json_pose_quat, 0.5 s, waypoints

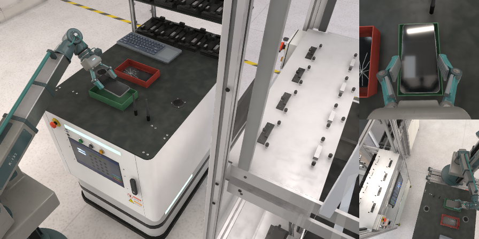R 60 680 79, 68 1 -73, 1 -100 0, 74. Base. Camera 916 -107 954, -37 60 -71, 85 52 -1
{"arm": {"position": [0.060, 0.680, 0.079], "rotation": [0.003, -0.930, -0.004, -0.367], "gripper": 0.074}, "base": [0.000, 0.000, 0.000]}

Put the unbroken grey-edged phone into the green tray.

{"arm": {"position": [0.060, 0.681, 0.056], "rotation": [-0.002, -0.935, -0.001, -0.355], "gripper": 0.060}}
